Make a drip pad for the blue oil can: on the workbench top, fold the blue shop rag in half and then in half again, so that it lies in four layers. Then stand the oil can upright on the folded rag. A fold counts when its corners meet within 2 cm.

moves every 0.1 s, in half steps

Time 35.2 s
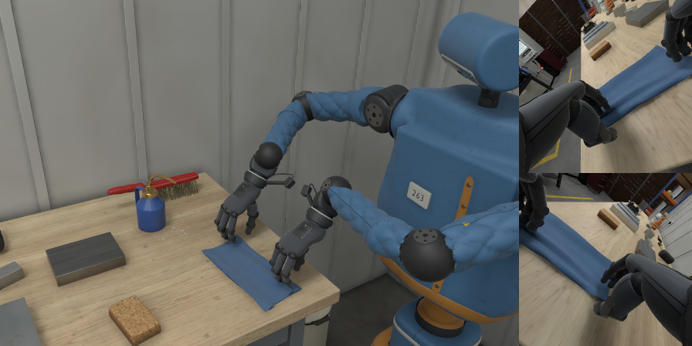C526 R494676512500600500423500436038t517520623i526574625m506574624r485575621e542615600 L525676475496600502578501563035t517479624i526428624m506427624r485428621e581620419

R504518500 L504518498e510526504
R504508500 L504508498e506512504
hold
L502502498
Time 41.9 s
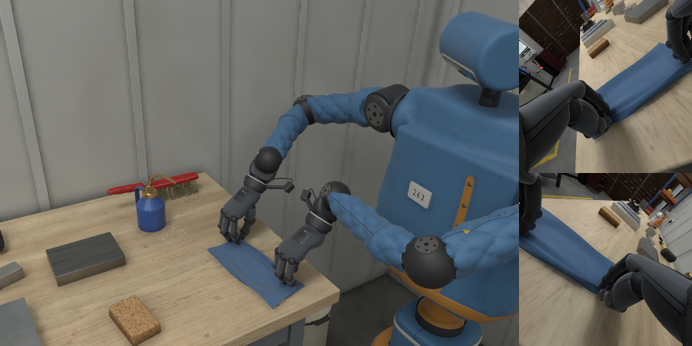C526 R494678512500600499423500436000t518544620i525558623m506559622r486558621e543618599 L525678475496600502578501562000t516455621i524444624m506443623r487446621e582624420

Ri499493498m500498500 L504496498t501504501i500500499m500497501r499494500
L504492498t501513503i501494501m500494502r499492500
Ri499492498m500498500 L502486498t501514503i501493501m500494502r499492500
Rt501509497r500499500 L496488496t500511502
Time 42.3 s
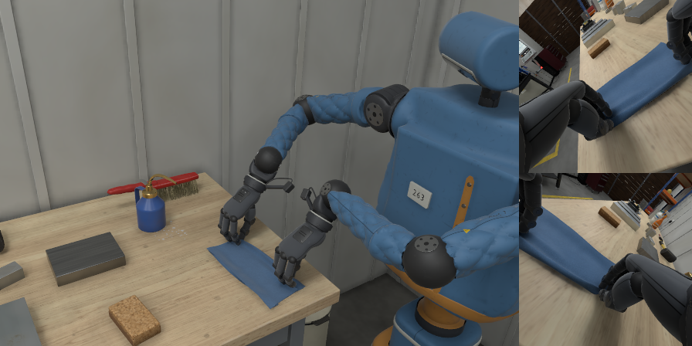C526 R494678512500600499423500436000t518544620i524557623m506558623r487557621e543617599 L525677475497600502578501563010t517466623i525439625m506438625r486439621e582623419

L492494492
Rt501510496i499492497m500498499r500499500 L492496492t500501500
Rr500499500
hold
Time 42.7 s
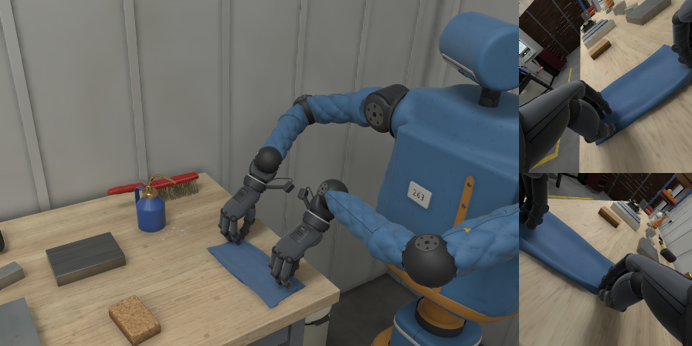C526 R494678512500600499423500436000t517544620i524557624m506558623r487555621e543617599 L523676474497600502578501563016t517470624i525437625m506437625r486436621e582622419

hold
L504506500
L502514500
L502510500500500502500
